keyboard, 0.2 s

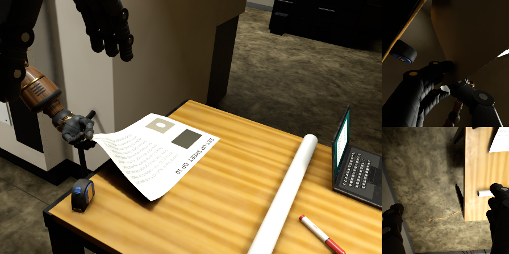R -121 156 359, 0 100 0, 48 0 88, 126, tips 0 -75 145, 23 74 147, 0 74 147, -23 74 147. L -244 591 825, 56 -28 -78, 37 -75 54, 0, tips 0 6 145, 23 3 145, 0 -9 149, -23 2 144. Camera 672, 5 54 84, 100 -9 0

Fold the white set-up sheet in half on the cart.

L> d4 r15 w9 k7 q1 j4
